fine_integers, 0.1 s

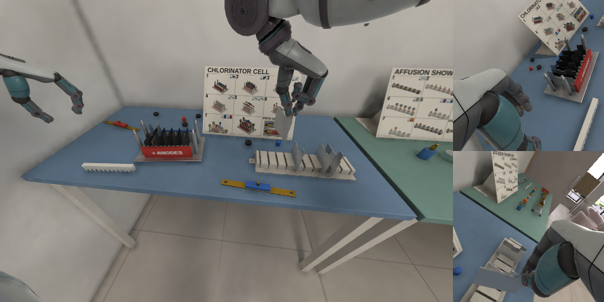R 683 6 233, 2 -7 -100, 28 -96 8, 0, tips 21 50 152, 25 65 154, 9 55 79. L 470 662 205, 0 0 -100, -97 26 0, 50, tips 22 -23 153, 30 -93 154, 6 -93 154. Camera 257 32 416, 71 28 -65, 37 -93 0
68330,555,23283,30368,4293,150,0,2103,4996,15195,2513,6478,15433,896,5470,7901,47009,66170,20536,-19094,24946,-35,5006,2168,-2268,15308,2963,-9278,15443,596,-9349,15426

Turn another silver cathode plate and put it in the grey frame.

68137,3043,23283,29909,6923,379,0,2551,7939,13778,3122,3449,13877,897,5471,7890,47006,66118,20570,-19088,24945,-36,5017,2166,-2248,15342,2961,-9223,15483,594,-9336,15398
